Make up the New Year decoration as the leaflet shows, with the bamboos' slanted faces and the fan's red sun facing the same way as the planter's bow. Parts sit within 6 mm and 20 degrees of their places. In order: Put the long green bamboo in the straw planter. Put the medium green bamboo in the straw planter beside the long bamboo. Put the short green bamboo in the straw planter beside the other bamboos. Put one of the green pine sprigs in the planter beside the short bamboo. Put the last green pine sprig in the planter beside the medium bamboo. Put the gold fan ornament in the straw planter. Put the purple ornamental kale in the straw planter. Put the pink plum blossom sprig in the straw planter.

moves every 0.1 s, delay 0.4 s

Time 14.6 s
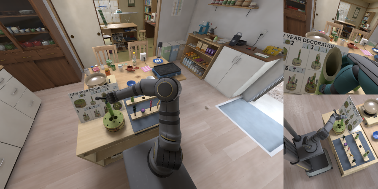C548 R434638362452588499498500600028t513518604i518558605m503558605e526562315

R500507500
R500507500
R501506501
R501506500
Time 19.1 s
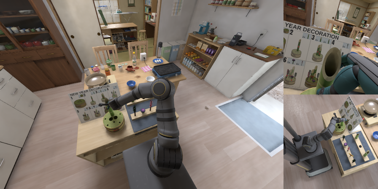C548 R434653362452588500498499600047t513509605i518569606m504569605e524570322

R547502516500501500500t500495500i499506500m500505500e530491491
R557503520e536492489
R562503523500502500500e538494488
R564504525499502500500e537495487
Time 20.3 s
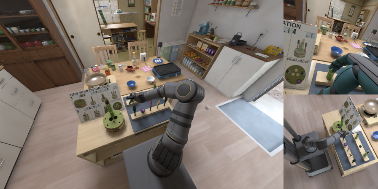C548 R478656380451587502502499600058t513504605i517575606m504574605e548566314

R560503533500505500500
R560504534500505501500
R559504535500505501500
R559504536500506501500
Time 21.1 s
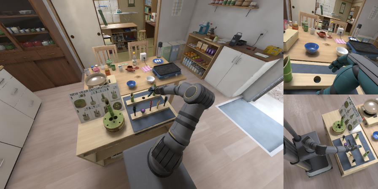C548 R520658402450586507513500599058t513504605i517575606m504574605e558571312

R537508550501505501500
R523510549501504501500
R509511541
R498510528
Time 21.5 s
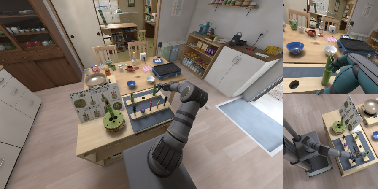C548 R538660416450586510519500598058t513504605i517575606m504574605e557577318

R494507516
R495504507
hold
hold
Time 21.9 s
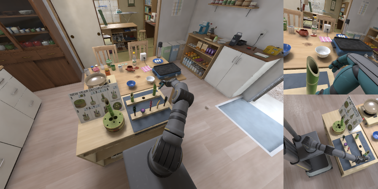C548 R546663431449585512523500597058t513504605i517575606m504574605e553592328

hold
hold
hold
hold
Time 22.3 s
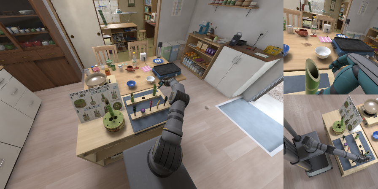C548 R545665434449585512524500597058t513504605i517575606m504574605e550597331

R500500500
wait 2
R495504500500502500500
R490509501500504500500
R484514502500505500500
R480517503500505500500
R482516503
R486513503500502500500
R492508502
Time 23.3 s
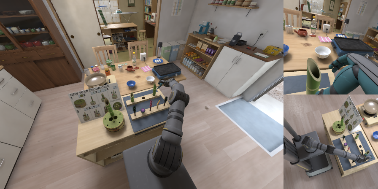C548 R544666434449585514525500597058t513504605i517575606m504574605e550597331

hold
hold
Rt500501500i500499500m500497500
Rt500506500i500493500m500492500
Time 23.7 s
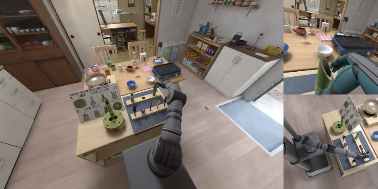C548 R538671435450585516530500596058t513504605i517575606m504574605e547599332

Rt500510500i500489500m500488500
Rt500509500i500489500m500488500
Rt500509500i500489500m500489500
Rt500510500i500494500m500494500
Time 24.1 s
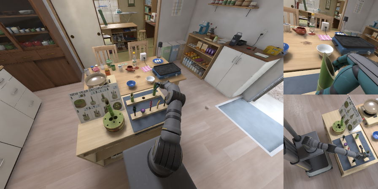C548 R537672435450585516530500595056t513504605i517574606m504573605e547599332

Rt500506500i500496500m500498500
Rt500504499i500496499m500497499
Rt500509498i500492498m500495498
Rt501513496i500490497m500493497
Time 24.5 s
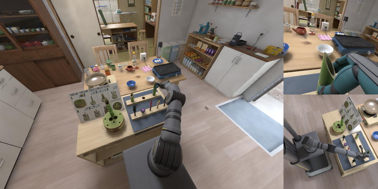C548 R537672435450585516530500595032t513515605i517560606m504559606e547599332

R499498500
R500493500t501516496i500489497m500492498
R500486500i500490498
R500476500
R499469499
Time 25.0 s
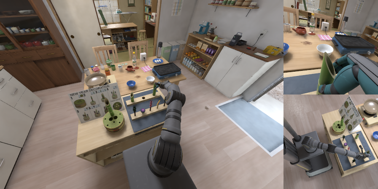C548 R537672435450585516530500595028t513517605i517558605m504558605e547599332

R493468494500502500500
R485473486499505500500
R473478475499509500500
R462482465499512499500
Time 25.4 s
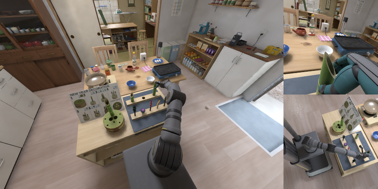C548 R537669435450585516530500595028t513516604i518557605m503557605e546597332

R455484458500514499500
R451486455500515499500
R451487454499516500500
R451487454499516500500e439464469
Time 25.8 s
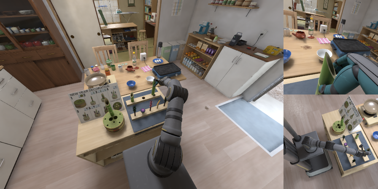C548 R533659432451585518535500594028t513516604i518557605m503557605e544585328

R451487454499516499500e434471465
R451487454500516499500e438477462
R451488454500516499500e450482462
R451489454500516500500
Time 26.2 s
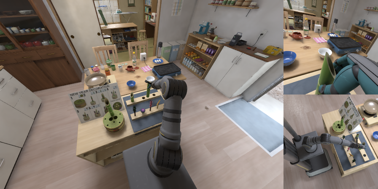C548 R517654418455586526550500586028t513516604i518557605m503556605e532568320

R452491453499516500500
R452493451498516500500
R452494450498516499500
R452494450498516499500
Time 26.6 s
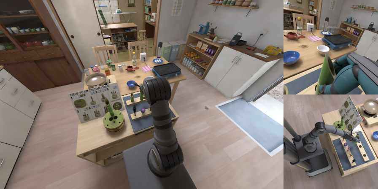C548 R500650403461586534565499576027t513516604i518557605m503556605e512559308

R452494451499516499500
R451495451499515500500
R451497451499515500500
R450498452499515500500
